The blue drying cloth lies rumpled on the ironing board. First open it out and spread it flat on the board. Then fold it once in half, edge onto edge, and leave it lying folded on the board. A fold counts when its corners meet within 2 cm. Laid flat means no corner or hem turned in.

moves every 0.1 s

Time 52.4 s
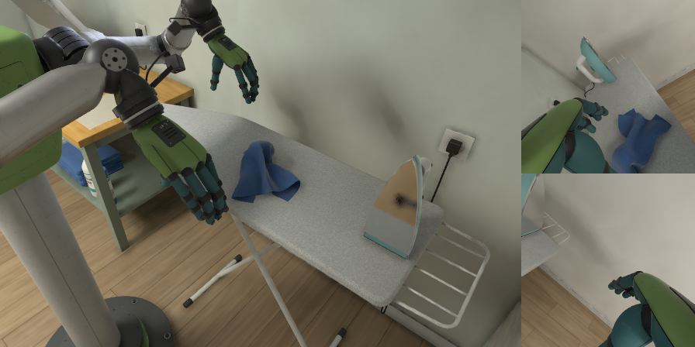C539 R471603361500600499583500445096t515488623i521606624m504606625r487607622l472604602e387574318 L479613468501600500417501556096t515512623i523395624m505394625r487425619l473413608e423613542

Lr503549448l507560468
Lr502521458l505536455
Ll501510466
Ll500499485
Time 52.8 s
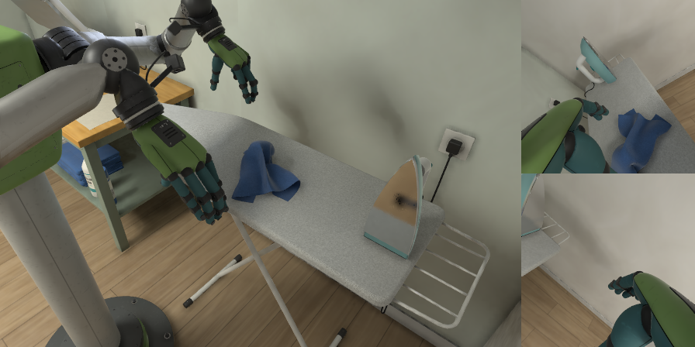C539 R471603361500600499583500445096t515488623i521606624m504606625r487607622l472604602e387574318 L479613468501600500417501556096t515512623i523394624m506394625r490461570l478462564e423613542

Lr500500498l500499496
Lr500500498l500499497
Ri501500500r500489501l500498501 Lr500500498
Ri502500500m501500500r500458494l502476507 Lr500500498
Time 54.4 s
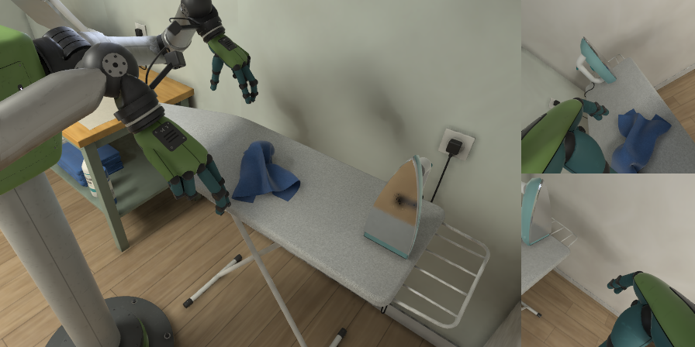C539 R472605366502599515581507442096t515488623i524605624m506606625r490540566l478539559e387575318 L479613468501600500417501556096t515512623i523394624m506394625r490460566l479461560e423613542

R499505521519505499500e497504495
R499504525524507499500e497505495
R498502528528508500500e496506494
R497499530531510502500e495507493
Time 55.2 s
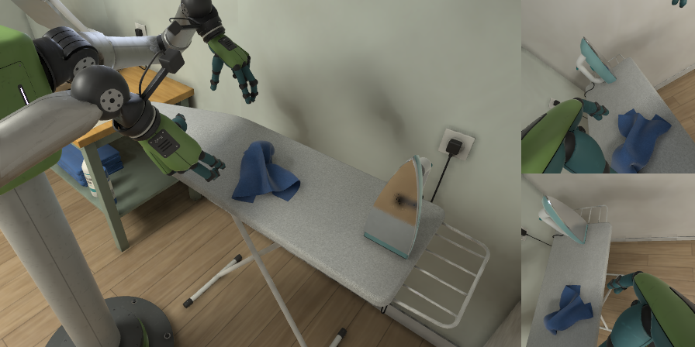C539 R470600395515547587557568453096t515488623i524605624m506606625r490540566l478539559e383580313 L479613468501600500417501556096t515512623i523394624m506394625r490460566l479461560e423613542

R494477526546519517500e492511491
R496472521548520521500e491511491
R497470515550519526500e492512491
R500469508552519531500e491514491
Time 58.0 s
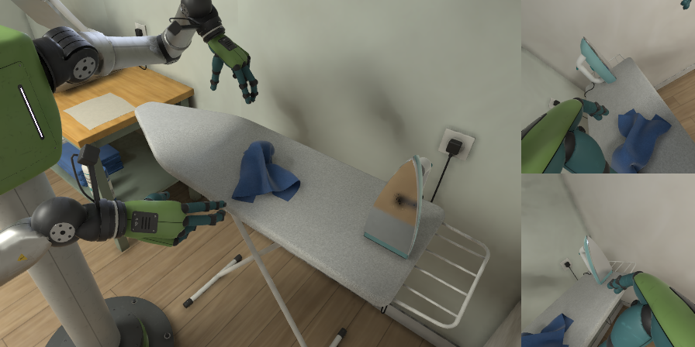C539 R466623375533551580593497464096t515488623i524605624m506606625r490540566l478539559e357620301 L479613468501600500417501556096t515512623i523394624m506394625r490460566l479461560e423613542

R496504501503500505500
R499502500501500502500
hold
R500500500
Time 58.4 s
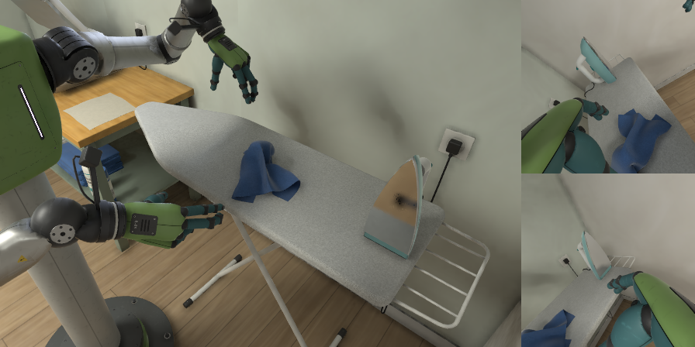C539 R466623376531550581593500464096t515488623i524605624m506606625r490540566l478539559e357621301 L479613468501600500417501556096t515512623i523394624m506394625r490460566l479461560e423613542

hold
Lt500498501i500502501m500502500
L499503501499499499500t500496501i500504501r500500499
L498507503498498498500t500499500
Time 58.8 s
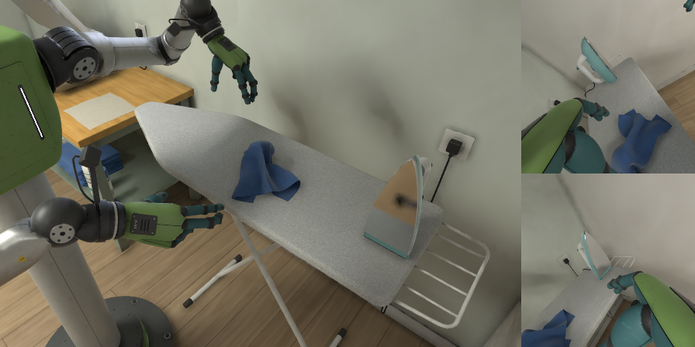C539 R466623376531550581593500464096t515488623i524605624m506606625r490540566l478539559e357620301 L478613468502600499416502555096t515509624i523398625m506395625r490460566l479461560e423614542

L496512506497497496500t500496501
L495517508496496495500t500489502i500503501m500505500r500500499l500500499
L494522510495495494500t500496501i501502500m500502500r500500501l500501500
L493526511494494492500t500497500i501504500m500505500l500501500
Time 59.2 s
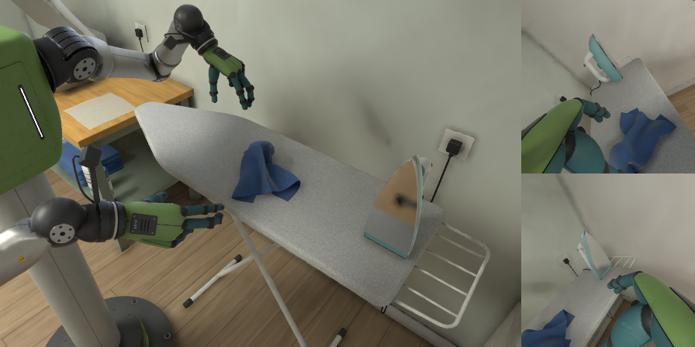C539 R466623376531550581593500464096t515488623i524605624m506606625r490540566l478539559e357620301 L477621471510599492414513549088t515503625i524401626m506399625r490460566l479461560e413627541

L494527510494494492500t500499499i500503499m500505500l500500501
L497527508495493493500i500504500l500499500
L505525500497492496500t500497500i500504500m500505500r500500499
L513523491498491499500t500495500m500503500
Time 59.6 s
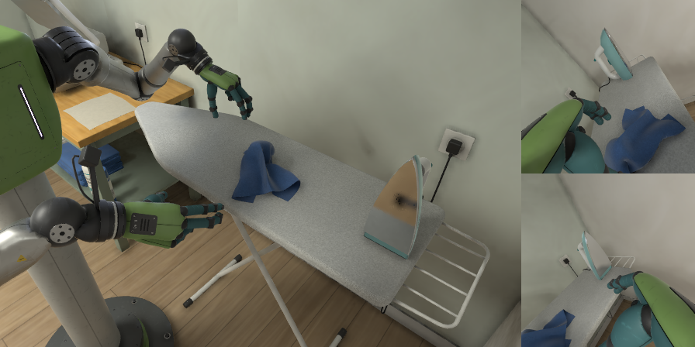C539 R466623376531550581593500464096t515488623i524605624m506606625r490540566l478539559e357620301 L477633473520597487410523537079t515500625i524406626m506405625r490460566l478461560e398642536

L524519480501490503500t500485501i500507501m500507500r500500497l500500498
L532516472503489506500t500497500i500503500m501504500r500499500l501500500
L536515469504489507500t500499500i500503500m501505500r500500501
L534513470503490507500i500502499m500503500l500500501e560457498
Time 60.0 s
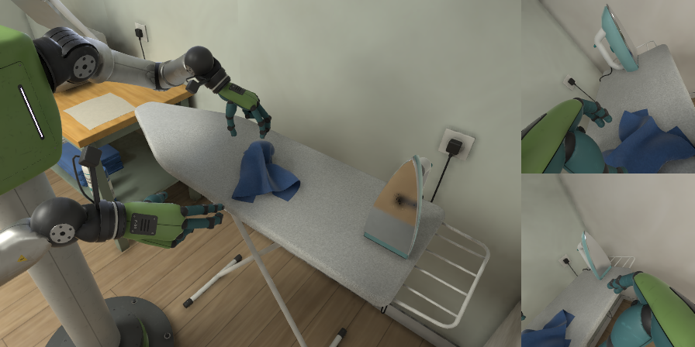C539 R466623376531550581593500464096t515488623i524605624m506606625r490540566l478539559e357620301 L491640461512599493404513524068t515494625i524411626m507411625r490460566l479461559e416634536

L531512473503491506500t500498500i500503500m500505500e554458494
L528512477503492505500i500504500e544472486
L525513480502492505500t500498500i500504500m500504500e534499475
L520518482502494504500t500498500i500504500m500504500e523518470
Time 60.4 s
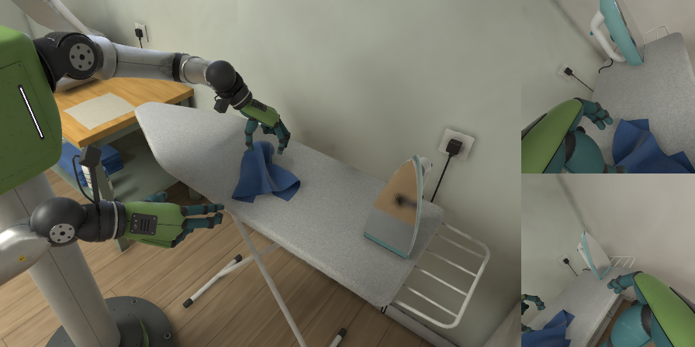C539 R466623376531550581593500464096t515488623i524605624m506606625r490540566l478539559e357620301 L502646451504600498401504512061t515492625i524416625m506416625r490460566l478461560e436623529

L515523485502496503500t500497500
L509524491501497502500
L503523497t500501500
L500519499t500496500i500503500m500503500r500500499l501500499
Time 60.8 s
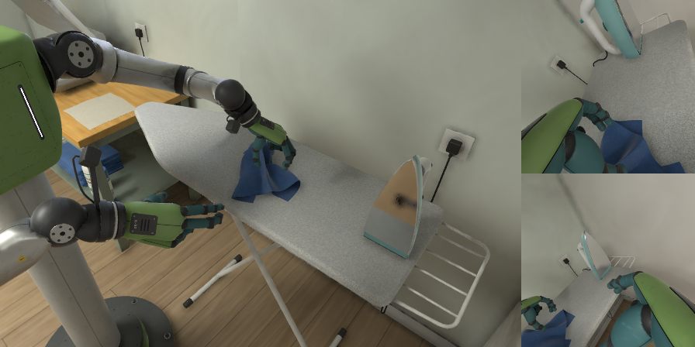C539 R466623376531550581593500464096t515488623i524605624m506606625r490540566l478539559e357620301 L505656448502600500400502508057t515490625i524418626m506418625r490460566l478461560e438630522

L500512500t500498500i500501500m499500500r500499500l501500500
L500506500t500496500i500502500m500502500r500500499
Lt500500499i500499500m500498500r500500501
L500500500
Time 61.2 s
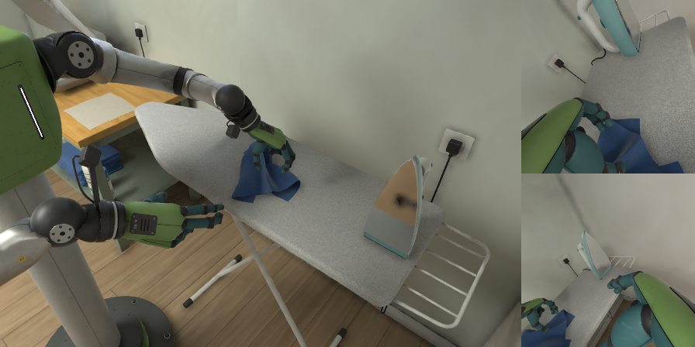C539 R466623376531550581593500464096t515488623i524605624m506606625r490540566l478539559e357620301 L505658448502600500400502508053t516487624i524419626m506419625r490460566l479461560e437631522

hold
L500500500
L500504500
L500511500
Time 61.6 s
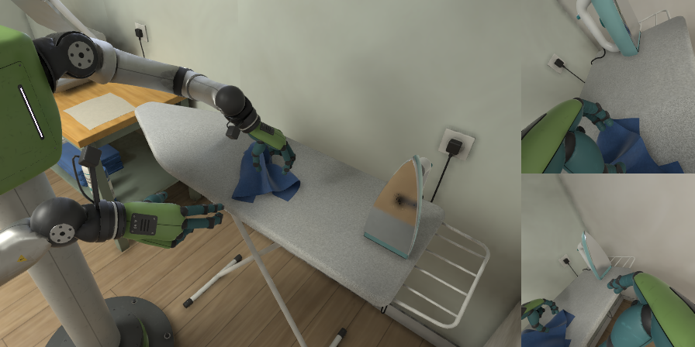C539 R466623376531550581593500464096t515488623i524605624m506606625r490540566l478539559e357620301 L505660448502600500400502508055t515488624i524419626m506418625r490460567l479461560e437632522

L500518500
L500524500
L500523500
L500519500
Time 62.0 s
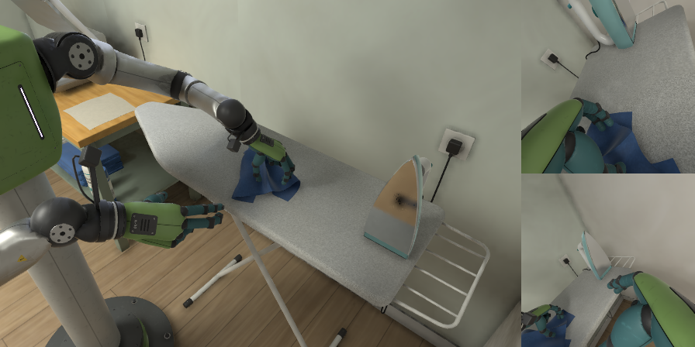C539 R466623376531550581593500464096t515488623i524605624m506606625r490540566l478539559e357620301 L505669448502600500400502508055t515488624i524419626m506418625r490460567l479461560e435635522

L500515500
L500510500
L500505501
L500502500
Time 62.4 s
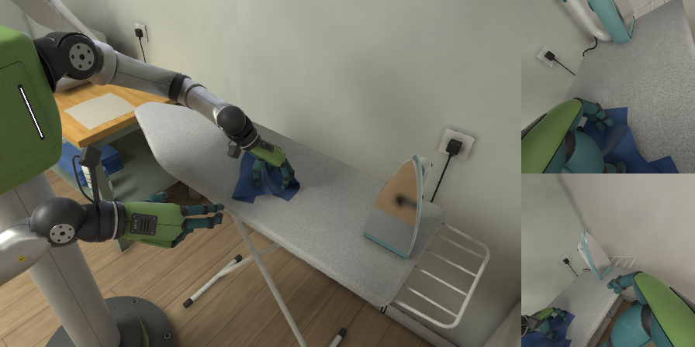C539 R466623376531550581593500464096t515488623i524605624m506606625r490540566l478539559e357620301 L505673448502600500400502508055t515488624i524419626m506418625r490460567l479461560e433636522

hold
L500500500
hold
L500501500
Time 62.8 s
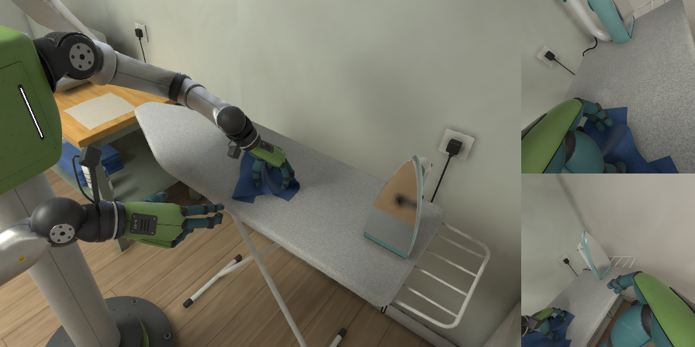C539 R466623376531550581593500464096t515488623i524605624m506606625r490540566l478539559e357620301 L505673448502600500400502508055t515488624i524419626m506418625r490460567l479461560e433636522

L500502500
L500503500
L500503500t500498501i500502500m500502500
L500503500t500494501i500505500m500505500
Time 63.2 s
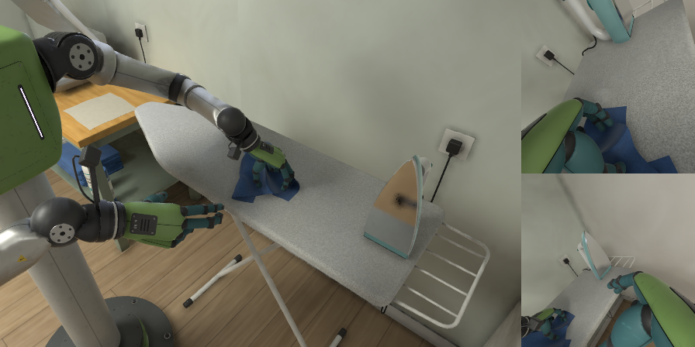C539 R466623376531550581593500464096t515488623i524605624m506606625r490540566l478539559e357620301 L506674448502600500400502508053t515487624i524420626m506419625r490460567l479461560e433637522

L500503500
Lt500495500i500505500m500505500
Lt500496500i500506500m500505500
L499503500t500495500i500506500m500505500
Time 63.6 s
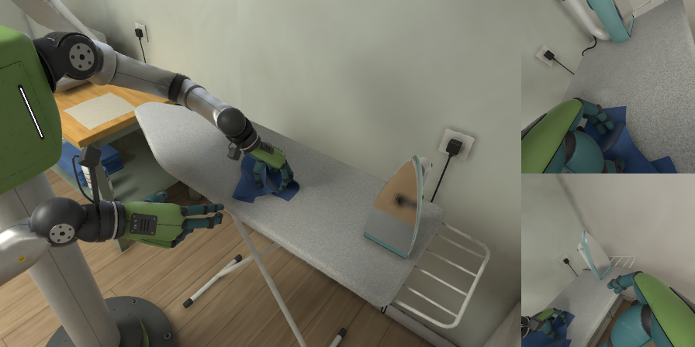C539 R466623376531550581593500464096t515488623i524605624m506606625r490540566l478539559e357620301 L506674448502600500400502508043t515483625i524426626m506424625r490460567l479461560e433637522

Li500506500m500505500
Lt500494500i500507500m500505500
Lt500493500i500507500m500505500
Lt500493499i500507499m500505500
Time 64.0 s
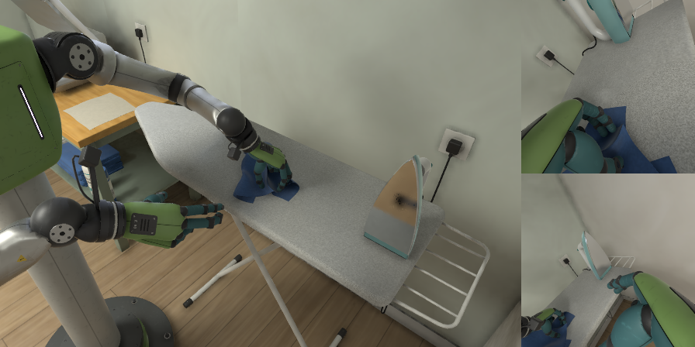C539 R466623376531550581593500464096t515488623i524605624m506606625r490540566l478539559e357620301 L506674448502600500400502508033t515478625i524431626m506429626r490460567l479461560e433637522

Lt500493499i500508499m500505500
Lt500493499i500507499m500506499
Li500506500m500506500
Lt500496500i499505500m500505500
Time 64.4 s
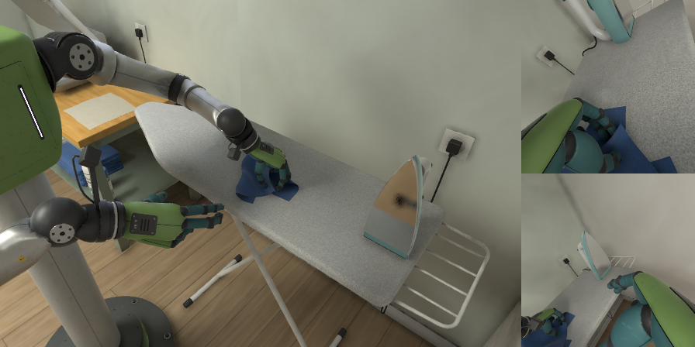C539 R466623376531550581593500464096t515488623i524605624m506606625r490540566l478539559e357620301 L506674448503600499400503508020t515471624i524438626m506435626r490460567l479461560e433637522

L499503500t500496500i499506500m500505500
L499504500t500496500i499507499m500506499
Lt500495500i500504499m500506500
Lt500495500i500502499m500505500
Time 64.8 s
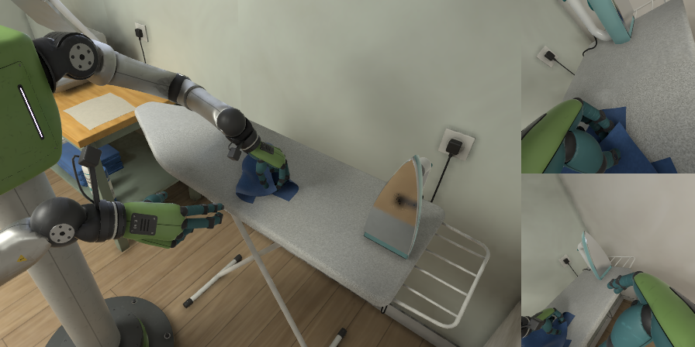C539 R466623376531550581593500464096t515488623i524605624m506606625r490540566l478539559e357620301 L506674448503600499400503508013t515469625i524441626m506441626r490460567l479461560e433637522

Lt500494500m500505500
Lt500493500m500506500
L499503500t500492499m500500499
Lt501487496i499506498m499505498r500500499l500500499
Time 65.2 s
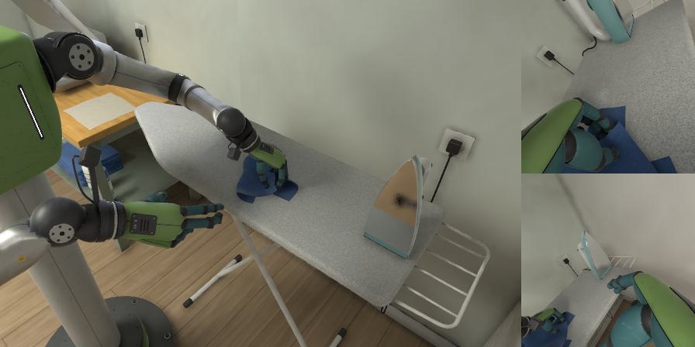C539 R466623376531550581593500464096t515488623i524605624m506606625r490540566l478539559e357620301 L506674448502600500400502508008t514465625i524441626m506443625r490460567l479461560e433637522

Lt503476491i498512496m499510495r500500497l500500497
Lt504468485i497517494m499515493
L500502501t504469485r500500497l501500497
Lr500500497
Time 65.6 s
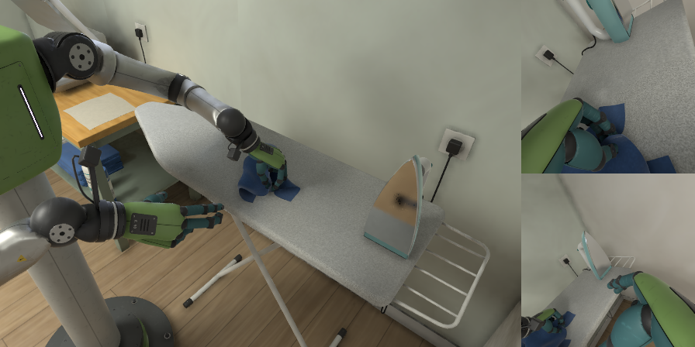C539 R466623376531550581593500464096t515488623i524605624m506606625r490540566l478539559e357620301 L505674448502600500400502508000t515461624i524448624m507447624r490460563l479461556e433637522

Lm498512494r500500497l501500498
Li497512495r500500497l500500498
Lr500500497l500500498
Lm501512494l500500498
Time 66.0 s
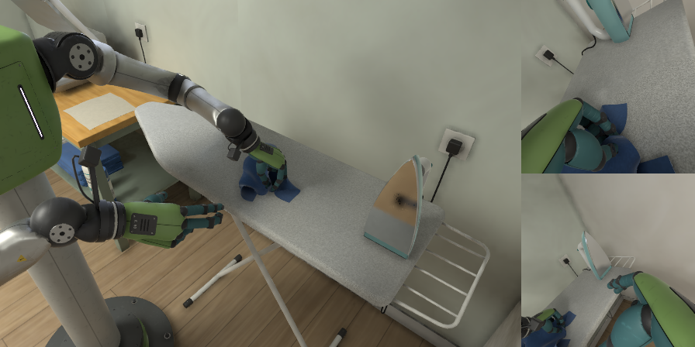C539 R466623376531550581593500464096t515488623i524605624m506606625r490540566l478539559e357620301 L505674448502600500400502508000t515461624i525448624m504448623r491460559l479461554e433637522

Li496511495r500499498l500499498
hold
Lt504470485r499499498l500499499
Rt500502501i500497501m500499500 L500500500r499499499l500499499
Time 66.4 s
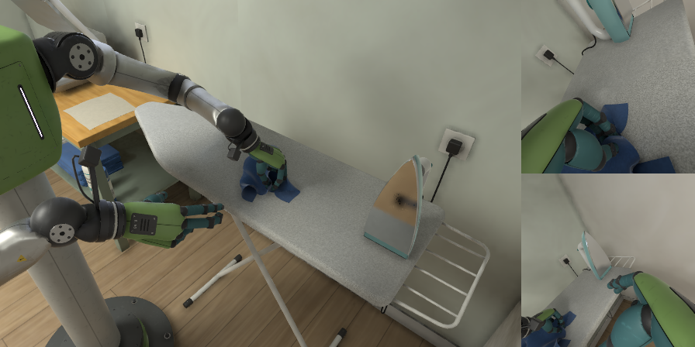C539 R466623376531550581593500464096t515488623i524605624m506606625r490540566l478539559e357620301 L505674448502600500400502508000t516461624i524448624m506448624r490459557l479459552e433637522

Rt500506502i500495502m500497501r500500499l501500499 L500497500i497512495
Rt500504501i500496501m500495500r499500500l501500500 L501492500r500498499l500499499
Rt500504501i500499500m500499500r499500500 L501486500
Rt500510502i500497501m500497500r500500499l500500499 L500480499t503469485m498513493
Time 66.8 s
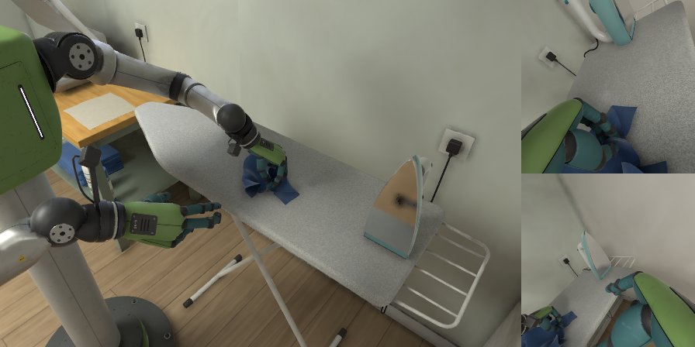C539 R466623376531550581593500464092t515494625i523598627m506603626r490540566l479539559e357620301 L505670448502600500400502508000t516461624i524449624m507448624r490457556l478458551e434636522

Rt500502500i500504499m500498500r501500500l500500501 L500474499
Rt500502499i500502498m500496499l500500501 L499470497500501500500m497513493
Rt500500499i500501499m500496500r500500501 L497467495500502499500
Rt500503499i500494499m500495500 L496464493499503498500
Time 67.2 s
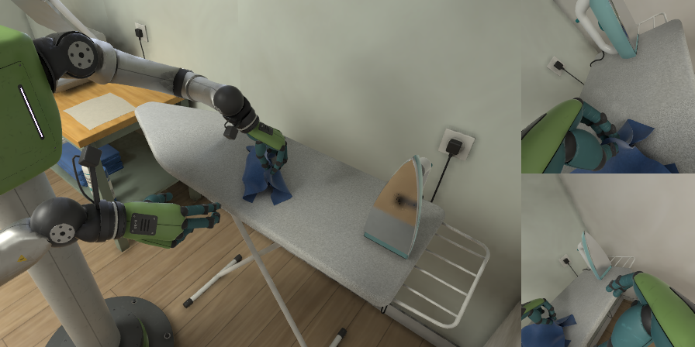C539 R466623376531550581593500464085t515498624i523599626m506598625r490540566l479539560e357620301 L505656446503600500401503510000t515460624i524449624m507447624r490457556l478458551e437632522

Rt500504500i500496500m500495500 L494466490499505498500
Rt500505500i500496500m500495500 L492467487499506497500
Ri500496500m500495500 L491467485498506496500
Rt500505500m500495500 L490466483498507495500m498514493
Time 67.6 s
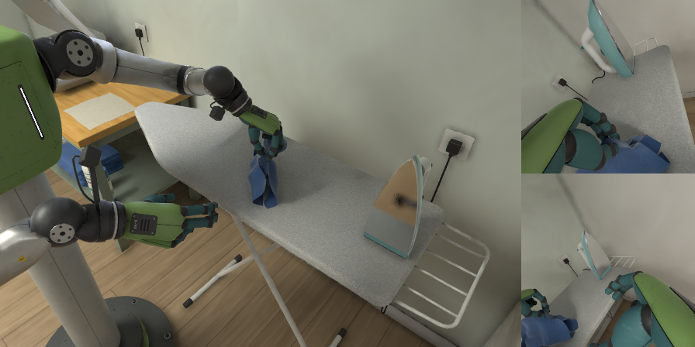C539 R466623376531550581593500464073t515503624i523592626m506591625r490540566l479539560e357620301 L501642441509600497402509519000t515460624i524449624m507447624r490457556l478458551e441629520

Ri500496500m500495500 L489466482499508495500
Rt500505500i500496500m500495500 L489467482499508496500
Rt500504500i500496500m500495500 L489468482498507496500
Rt500504500i500496500m500495500 L489468482498507496500
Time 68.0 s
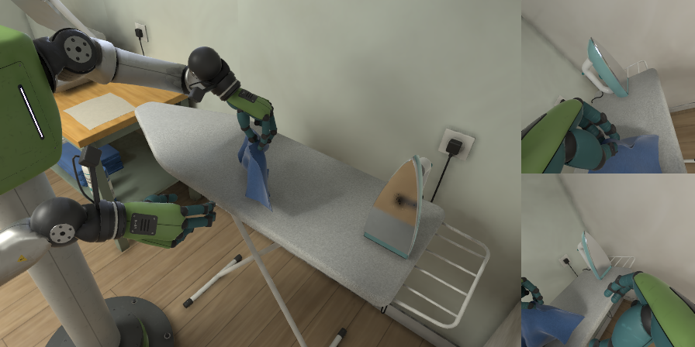C539 R466623376531550581593500464062t515509624i523587626m506585625r490540566l479539560e357620301 L496627433515599494406516529000t515459624i524449624m502449624r490457556l478458551e446627515

Rt500504500i500496500m500495500 L490467482498508495500
Rt500504500i500496500m500495500 L489467482498508495500
Rt500504500i500496500m500496500 L489468482498508496500
Rt500504500i500495500m500495500 L489467482498508496500
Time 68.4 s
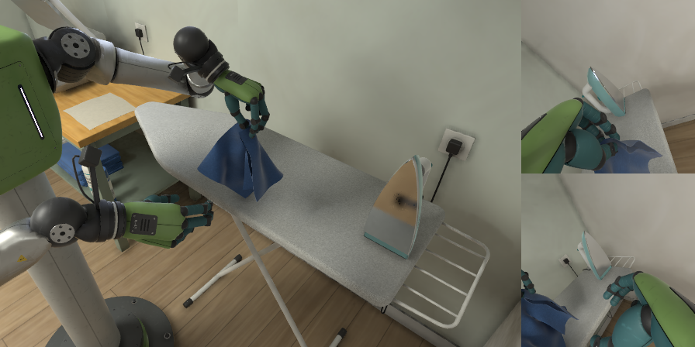C539 R466623376531550581593500464052t515513624i523582626m506579625r490540566l479539560e357620301 L492613425521597489412524540000t514459624i524449624m502449624r490457556l478458551e452625508

Rt500504500i500495500 L489467481498508495500
Rt500504500i500495500 L490469483499507495500
Ri500498500m500498500l500500499 L491472485499506496500
Rt500510499i500495500m500494499r500501498l500500498 L492475487498506497500
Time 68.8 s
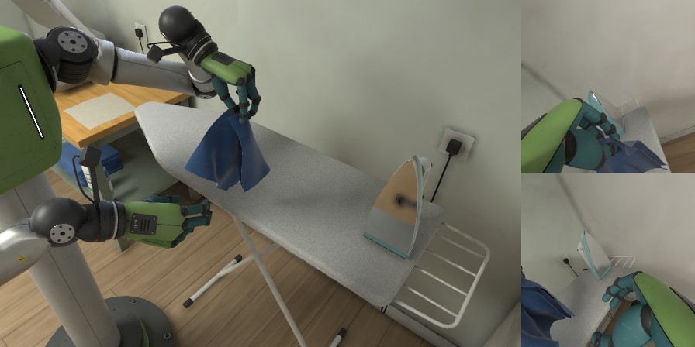C539 R466623376531550581593500464043t515518624i523577626m506575625r490540566l478539559e357620301 L487600418526595484418531548000t514459624i524449624m502449624r490457556l478458551e458621500

Rt500501500i500499500m500499500r500501500l501500500 L493480489498505497500
Ri500499500m500502500 L495485492499504498500
Rr500500501l500500501 L497490494
L499494497500501499500
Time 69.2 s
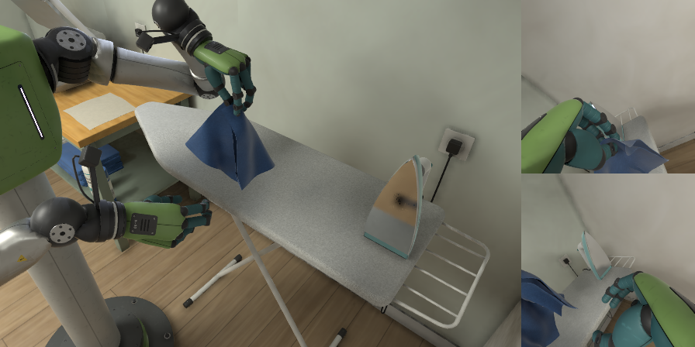C539 R466623376531550581593500464042t515519624i523575626m506576625r490541566l479539560e357620301 L486594414528594482421533552000t514459624i524449624m502449624r490457556l478458551e461618495

hold
hold
hold
hold
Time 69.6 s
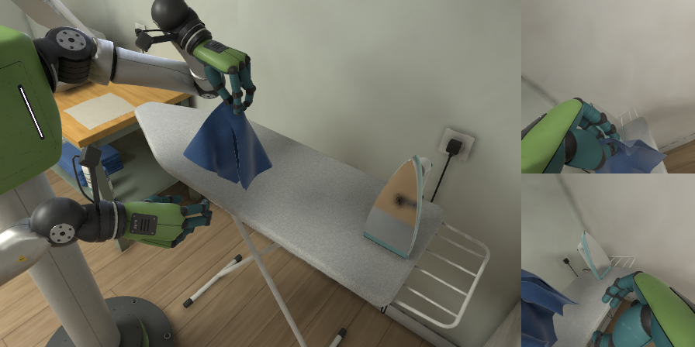C539 R466623376531550581593500464042t515518624i523575626m506576625r490541566l478539560e357620301 L486593414529594482421534552000t514459624i524449624m502449624r490457556l478458551e461618494

hold
hold
hold
hold
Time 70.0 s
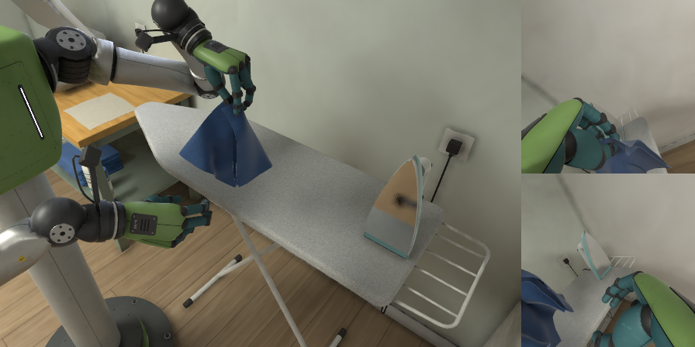C539 R466623376531550581593500464042t515518624i523575626m506576625r490541566l478539560e357620301 L486593414529594482421534552000t514459624i524449624m502449624r490457556l478458551e461618494

hold
hold
hold
hold
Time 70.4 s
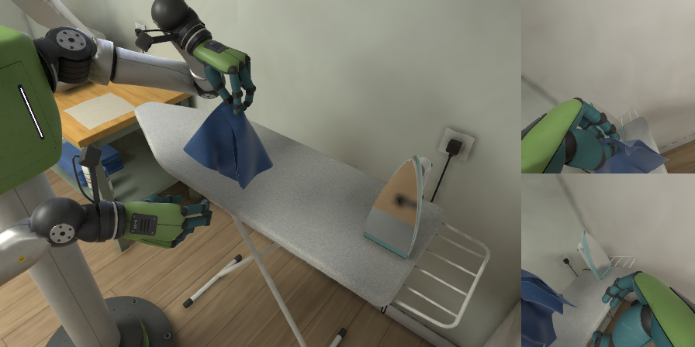C539 R466623376531550581593500464042t515518624i523575626m506576625r490541566l478539560e357620301 L486593414529594482421534552000t514459624i524449624m502449624r490457556l478458551e461618494

hold
hold
hold
hold
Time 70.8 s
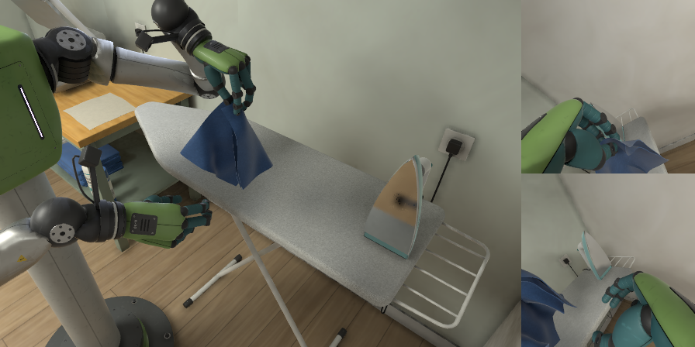C539 R466623376531550581593500464042t515518624i523575626m506576625r490541566l478539560e357620301 L486593414529594482421534552000t514459624i524449624m502449624r490457556l478458551e461618494

hold
hold
hold
hold
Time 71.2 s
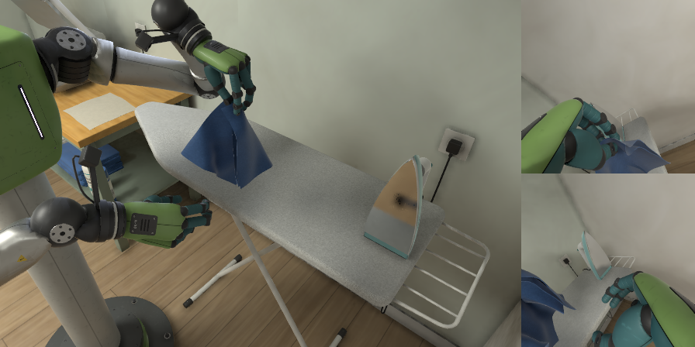C539 R466623376531550581593500464042t515518624i523575626m506576625r490541566l478539560e357620301 L486593414529594482421534552000t514459624i524449624m502449624r490457556l478458551e461618494

hold
hold
hold
hold
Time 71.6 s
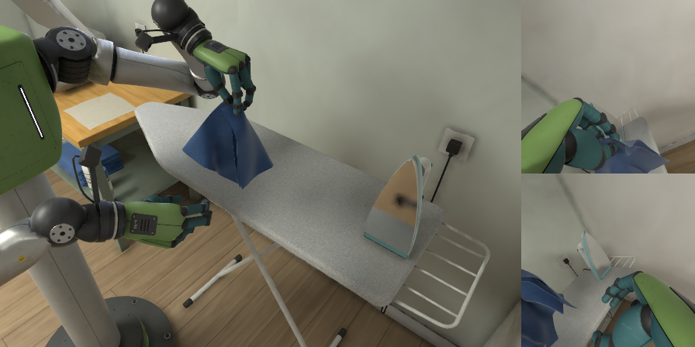C539 R466623376531550581593500464042t515518624i523575626m506576625r490541566l478539560e357620301 L486593414529594482421534552000t514459624i524449624m502449624r490457556l478458551e461618494

hold
hold
hold
hold
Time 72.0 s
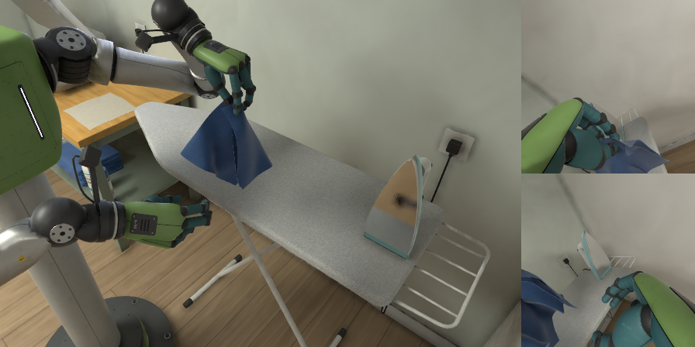C539 R466623376531550581593500464042t515518624i523575626m506576625r490541566l478539560e357620301 L486593414529594482421534552000t514459624i524449624m502449624r490457556l478458551e461618494

hold
hold
hold
hold
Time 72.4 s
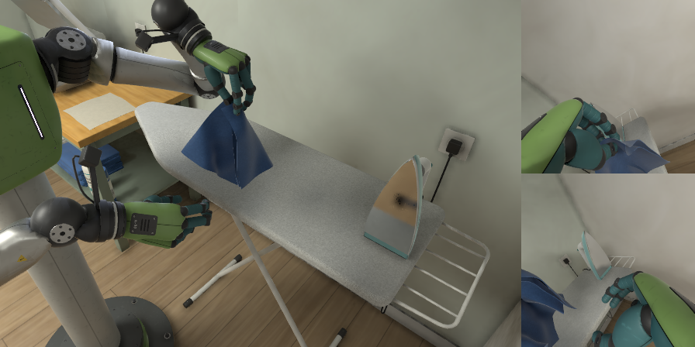C539 R466623376531550581593500464042t515518624i523575626m506576625r490541566l478539560e357620301 L486593414529594482421534552000t514459624i524449624m502449624r490457556l478458551e461618494

hold
hold
hold
hold
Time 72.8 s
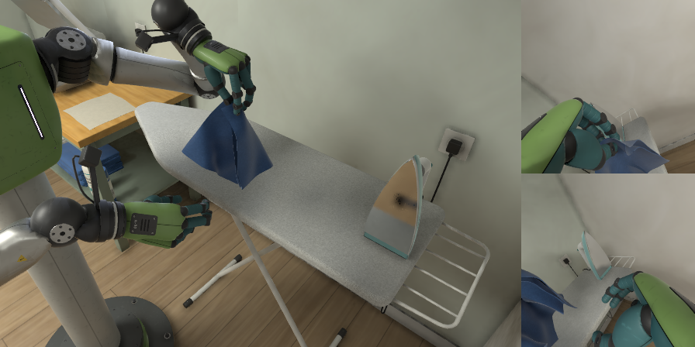C539 R466623376531550581593500464042t515518624i523575626m506576625r490541566l478539560e357620301 L486593414529594482421534552000t514459624i524449624m502449624r490457556l478458551e461618494

hold
hold
hold
hold
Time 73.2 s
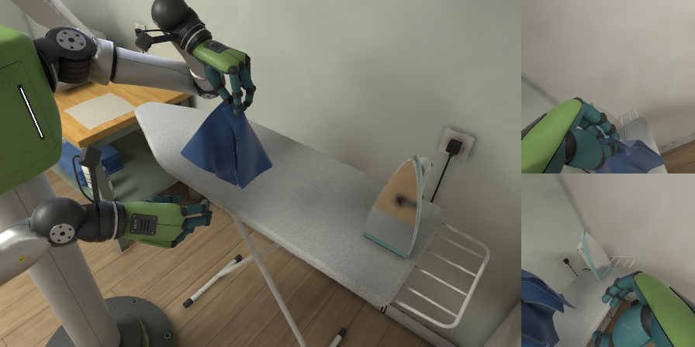C539 R466623376531550581593500464042t515518624i523575626m506576625r490541566l478539560e357620301 L486593414529594482421534552000t514459624i524449624m502449624r490457556l478458551e461618494

L499500500499500500500
L500500500497502500500
L500500501494504500500
L501501502488506500500
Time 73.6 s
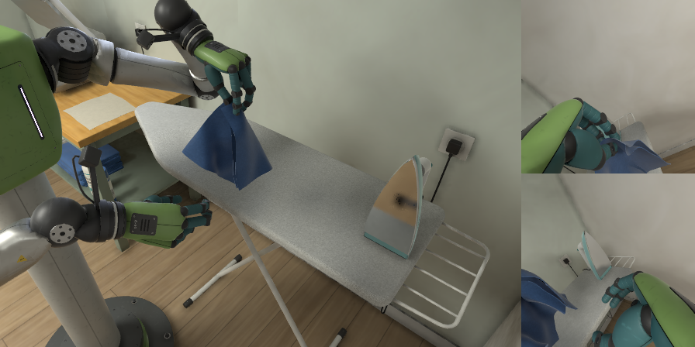C539 R466623376531550581593500464042t515518624i523575626m506576625r490541566l478539560e357620301 L485593414528592474424538552000t514459624i524449624m502449624r490457556l478458551e460620496

L501502503484507499500
L501502503482509499500
L500502503480510499500
L501502503479510499500
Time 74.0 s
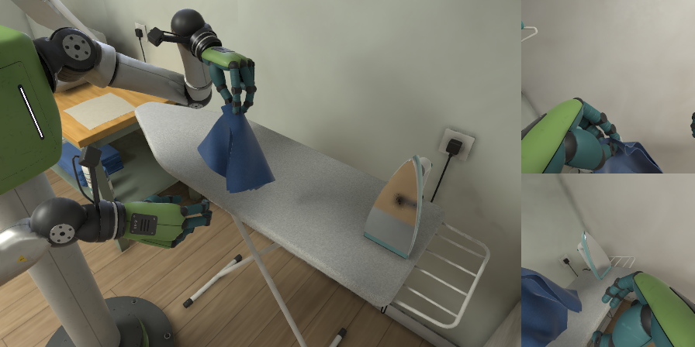C539 R466623376531550581593500464042t515518624i523575626m506576625r490541566l478539560e357620301 L485594414523581446431553550000t514459624i524449624m502449624r490457556l478458551e450632505

L501502503480509500500
L501503502482508501500
L501502502486507503500
L502501501494505507500
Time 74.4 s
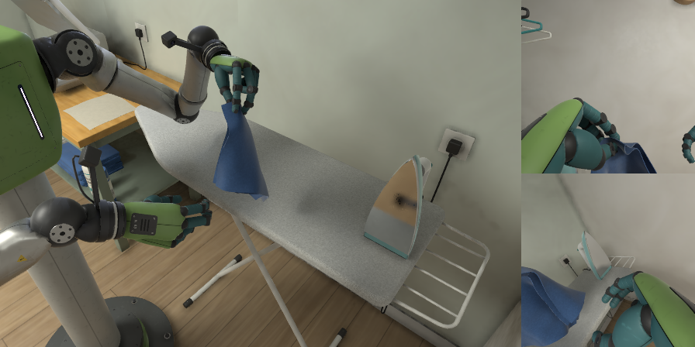C539 R466623376531550581593500464042t515518624i523575626m506576625r490541566l478539560e357620301 L485594415513566426434561544000t514459624i524449624m502449624r490457556l478458551e439645505

L502500500501503511500
L502499499506501514500
L502498499509500516500
L502498499510500516500
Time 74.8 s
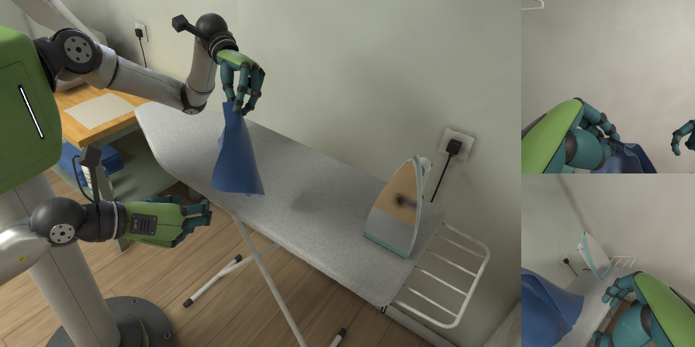C539 R466623376531550581593500464042t515518624i523575626m506576625r490541566l478539560e357620301 L486594415496574433424541550000t514459624i524449624m502449624r490457556l478458551e445638506

R501500500501500499500 L501498499510500514500
L501499500508500511500
R500500500500500500500 L501499500505500507500m503512493
hold
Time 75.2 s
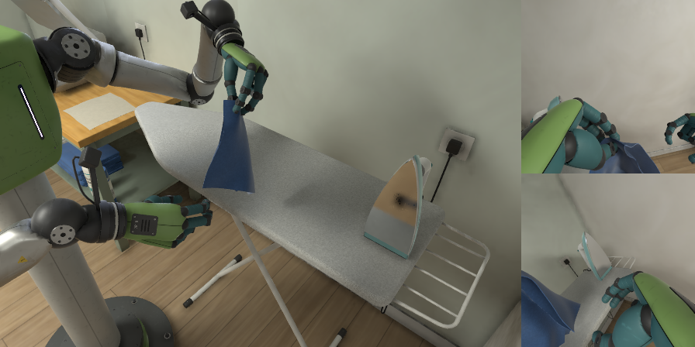C539 R466623376532550581593500464042t515518624i523575626m506576625r490541566l478539560e357621301 L486594415485579441419525554000t515459624i524449624m504448624r490457556l478458551e452629505

L500500500501500501500
hold
hold
hold
